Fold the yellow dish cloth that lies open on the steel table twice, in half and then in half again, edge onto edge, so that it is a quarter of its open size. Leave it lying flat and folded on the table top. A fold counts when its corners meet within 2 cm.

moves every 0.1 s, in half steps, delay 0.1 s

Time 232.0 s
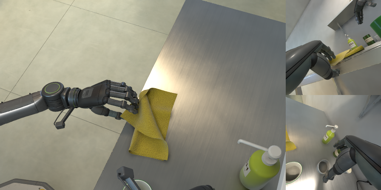C560 R516684290500600500593500537114t518487647i525624648m505625649r485625645l467623622e458694236 L480737376585548480451587500043t518475648i525416649m505414649r485414645l467412630e344725362

Lt500496500i500504500m500505500r500505500l500505500
L496494499t500496500i500504500m500505500r500504500
L496494499t500496500i500504500m500505500r500504500l501504500
L494494499t500495500i500504500m500505500r500504500l501504500
Lt500495500i500504500m500505500r500504500l500505500
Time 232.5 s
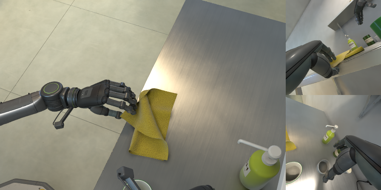C560 R516684290500600500593500537114t518487647i525624648m505625649r485625645l467623622e458694236 L479737375585548480451587500031t518470648i525422649m505421649r485421645l467418630e343725362

L494494501t500495500i500504500m500504500r500504500l500504500
Lt499495500i500504500m500505500r500504500l500504500
L496494501t499495500i500504500r500504500l500503500
L496494499t500495500i500504500m500505500r500504500l500504500
L496494499t500495500i500504500r500504500l500504500
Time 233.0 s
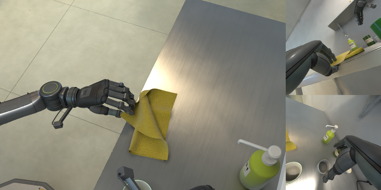C560 R516684290500600500593500537114t518487647i525624648m505625649r485625645l467623622e458694236 L479736375585548480451587500016t518462648i525428649m505428649r485428645l467425630e343725361

L496494499t501495499i500504499r500505500l500505500
L496494499t501487496i500508497m500504498r500507500l500507500
Lt502482494i500510497m500505498l500506500
L498492500t501491497i500504499m500503499
L500492500t501492497i500503499
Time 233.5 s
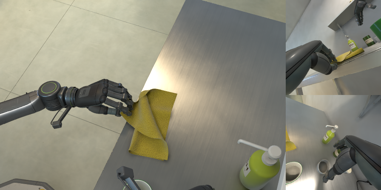C560 R516684290500600500593500537114t518487647i525624648m505625649r485625645l467623622e458694236 L478735375585548480451587500001t518453646i525436648m505434648r485435645l467433630e342725361

L500492500t501490497i499505499m500502500r500502500l500501500
Lt501489496i499505498
Lt502488496i499506498
Lt502486495i500508497m501503499l500501500
Lt502485495
Li500509497
Lt502484494m500503499r500501500
Ll501501500
Li499510497
Lt502483494
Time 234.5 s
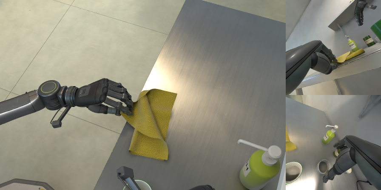C560 R516684290500600500593500537114t518487647i525624648m505625649r485625645l467623622e458694236 L478734375585548480451587500000t518452647i525436649m505436648r485439645l467436630e342725361

L502492498500502502500m500503499r500501500l500501500
L504484499500502508500i499510496m500504499
L510474500497504515500l500501500
L515464503496504521500t502482493r500501500
L515460505497506525500t501488496i499508497m500502499l500501500
L516456507495504529500t501493498i499505498m500501499
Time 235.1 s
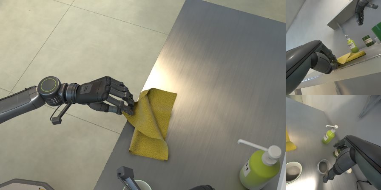C560 R516684289500600500593500537114t518487647i525624648m505625649r485625645l467623622e458694236 L479732375581554477445584500000t518452647i525436649m505437648r485440645l467438630e343725362

L518452511496504533500
L523452512495502538500
L529452515496500543500
L535454514497496547500t501491497i500507498
L540456517497494549500t502489496i500508497m500503499
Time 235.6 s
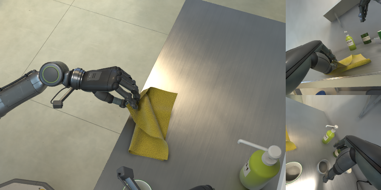C560 R516684290500600500593500537114t518487647i525624648m505625649r485625645l467623622e458694236 L483724376568568473429571500000t518452647i525435649m505436648r485441645l467439630e352724367

L542458517497492549500t502487496i499509497
L544464518499490549500t502485495i499510497m500504499
L546468518499488547500t502483494i499510496m500504498
L546476518501488547500t502482493i499512496m501505498r500501500
L546482518501486547500t502481493l500501500
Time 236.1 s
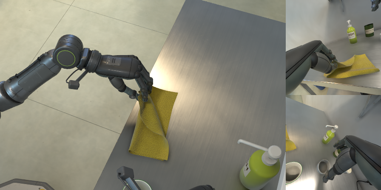C560 R516684290500600500593500537114t518487647i525624648m505625649r485625645l467623622e458694236 L491717379540588474408540495000t518452647i525436650m504437649r485441645l467439630e372718375

L548490517501486547500
L548496519501484547500i499512495
L548506519500482545500m500505498r500501500
L547512522502480544500i499513495
L547520522502478542500
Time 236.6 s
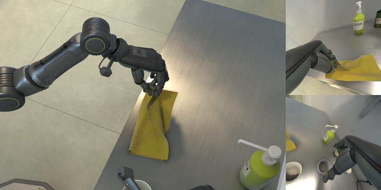C560 R516684290500600500593500537114t518487647i525624648m505625649r485625645l467623622e458694236 L500716383511596476401508485000t518451647i525435650m505437649r485442645l467440630e393706382

L547524522502478542500
L544532520502478542500
L542536521502478542500
L538542519503478538500
L534546518502478534500
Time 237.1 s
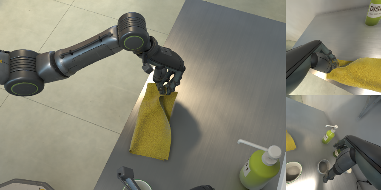C560 R516684290500600500593500537114t518487647i525624648m505625649r485625645l467623622e458694236 L509723387485596476407478471000t518451647i525435650m505438649r485442645l467440630e411690385

L526544518503482526500l500501500
L521538514503488518500
L512526512
L505514507
hold
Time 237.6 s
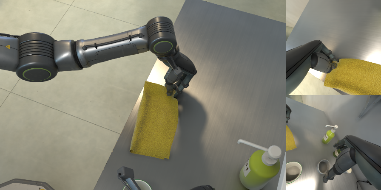C560 R516684290500600500593500537114t518487647i525624648m505625649r485625645l467623622e458694236 L514731390469592474417461461000t518451647i525435650m505438649r485442645l467441630e423676386

L498498500500500498500t502487496i499510497m500503499
L496498501t501493498i500507498m500502500
Lm500502499
L496498501t501491497i500508497
Lm500503498
Lm500503499
hold
L496502501
L496508501
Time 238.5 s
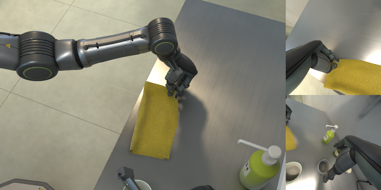C560 R516684289500600500593500537114t518487647i525624648m505625649r485625645l467623622e458694236 L515732390470592474417461460000t518452648i526436650m505437649r485442645l467441630e423675387

L496510501
L496510501
hold
L496504501t501490497
L496504503t501488496i499509497m500503498
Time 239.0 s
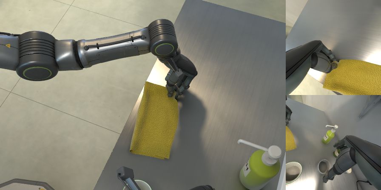C560 R516684289500600500593500537114t518487647i525624648m505625649r485625645l467623622e458694236 L515734390470592474417462460000t518452648i526436650m505438649r485442645l467441630e423675387

L499502506t502486495i499510496m500504498
L500502510t502484494i499511496
L503500514t502482493i498512496m501505498
L503500514t502480492i498513495
L503502514
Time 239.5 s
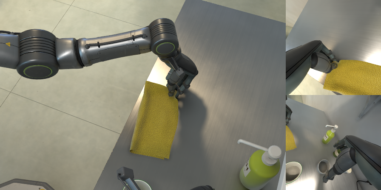C560 R516684289500600500593500537114t518487647i525624648m505625649r485625645l467623622e458694236 L516734391470592474417462461000t518452648i526437650m505438649r485442645l467441630e424674387

hold
hold
hold
hold
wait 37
L496498503506500491500i499512495
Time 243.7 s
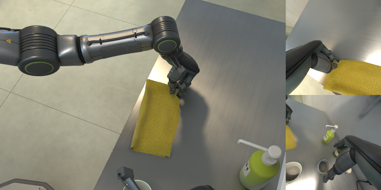C560 R516684289500600500593500537114t518487647i525624648m505625649r485625645l467623622e458694236 L517734393470592474417462461000t517452648i525437650m505439649r485442645l467441630e425672388

L496496503510500480500t502484494i499509496m500503498r500498500l500498500
L496494503515500473500t501496498i500501498m500497499r500493500l499494500
L496494501515498471500t501500500i500499499m500497500l501494500
L498492502513498471500t501505500i500496499m500494500r500492500l502493500
L502494502511500473500t500505501i500498500l500494500
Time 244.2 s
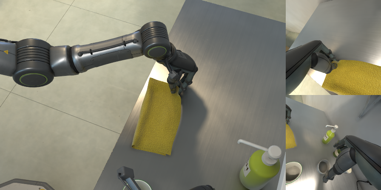C560 R516684290500600500593500537114t518487647i525624648m505625649r485625645l467623622e458694236 L518733394483597482412477458000t518452647i525435649m505435649r485436645l467435630e419682386

L505494505510500478500t500508500i500494500m500494500r500494500l500493500
L507496505510500480500t500503500i500498500m500498500r500497500l499496500
L509494506509500482500t500504500i500495500m500496500r500495500l500494500
L509492506509500482500i500498500m500498500r500497500l500497500
L509488506506500487500t500505500i500495500m500495500r500494500l500494500
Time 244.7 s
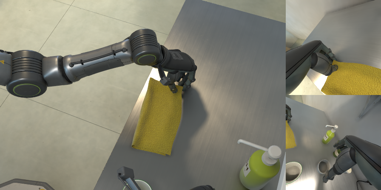C560 R516684289500600500593500537114t518487647i525624648m505625649r485625645l467623622e458694236 L520733395498599489410493457013t518459648i525429649m505429649r485429645l467426630e412689382

L505484505504498491500t500502500i500498500m500498500r500498500l500498500
L503472504503496493500t500504500i500495500m500495500r500495500l500496500
L500462502503492493500t500502500i500498500m500498500r500498500l500498500
L493454495501490494500t500505500i500495500m500495500r500495500l500495500
L486450488499488494500t500502500i500498500m500498500r500498500l500498500
